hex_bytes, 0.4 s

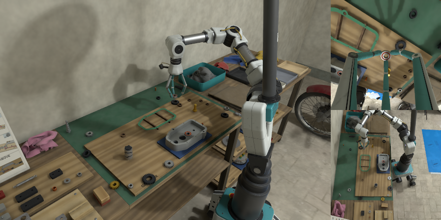R 77 759 1276, 2 100 0, 72 -2 70, 31, tips 0 -21 199, 19 11 199, -19 12 200. Base. Camera 872, 2 56 83, 100 -3 0

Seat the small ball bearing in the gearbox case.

5585D4804800800800E94800800800800800800800800800800800800
